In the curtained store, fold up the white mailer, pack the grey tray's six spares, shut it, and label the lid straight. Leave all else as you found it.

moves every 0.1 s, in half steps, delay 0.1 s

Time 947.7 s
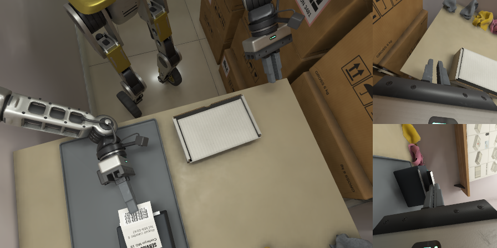C574 R473631228544501410500400499000e391589288 L564631313539564434414500450011e543612420

L500500500
R500498500
hold
R501498504 L498498498500502500503
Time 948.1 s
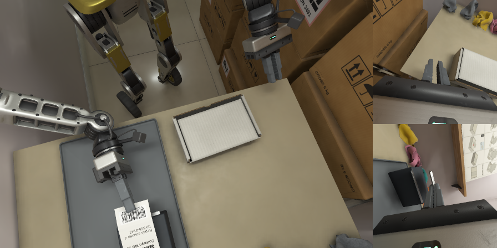C574 R473627229544501410500400499000e389586287 L564631313539564434414500450011e543612420

R517498526 L491498491505512493500
R532496550 L484496484510522485496
R539494561500498498500 L482494480512528481500
R537496563 L482492480512528481500
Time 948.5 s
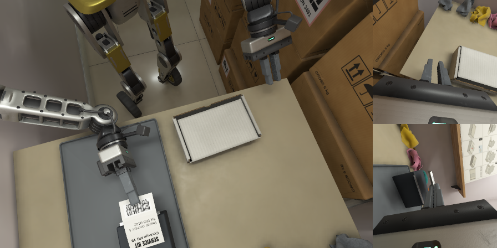C574 R476627235544501410500400499000e391588288 L562631311537565433410507457010e544610418

R537496563498498500500 L482492482512528481500
R539496561e528518501 L480492483512528481500
R539496561500498500500e532518502 L480492483514528482500
R541496563e534522504 L480492481514528482503
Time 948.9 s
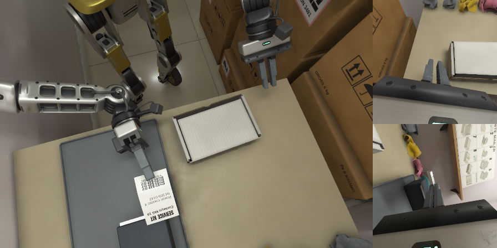C574 R484626248546500411500400500000e395592289 L558629307532566432405523478010e548607415

R541498563500498500500 L480492481512530481500
R543500562 L478492481512530481495
R543500560500498500500 L478490481512528481500
R546502556500496500500 L478492481512528481500
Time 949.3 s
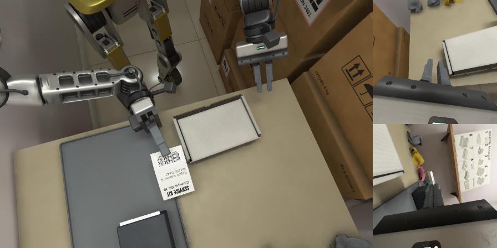C574 R493625262547500412500400500000e403598290 L554628303527569433407538502011e551602410

R546506556 L480492481512528481500
R548508556e554526519 L482494482512528481500
R550508554500498500500e556522521 L482494484512528481500
R552508553e555522525 L480492483512528481500
